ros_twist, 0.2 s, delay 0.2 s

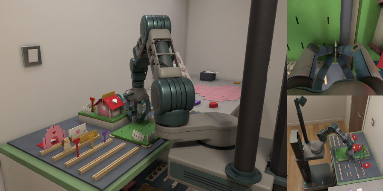R 499 -145 41, 3 0 -100, 71 -71 2, 24, tips 0 -21 158, 21 0 157, 0 22 157, -22 0 157. Base. Camera -152 761 470, 54 -80 -27, -83 -56 0

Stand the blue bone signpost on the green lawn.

twist: {linear: {x: 0.000, y: -0.007, z: 0.092}, angular: {x: 0.00, y: 0.00, z: 0.00}}
gripper: {position: 0.024}
thumb: {thumb_x: 0.000, thumb_y: 0.000, thumb_z: 0.000}
index: {index_x: 0.000, index_y: 0.000, index_z: 0.000}
middle: {middle_x: 0.000, middle_y: 0.000, middle_z: 0.000}
ring: {ring_x: 0.000, ring_y: 0.000, ring_z: 0.000}
cmd_vel: {linear: {x: 0.000, y: 0.000}, angular: {z: 0.00}}
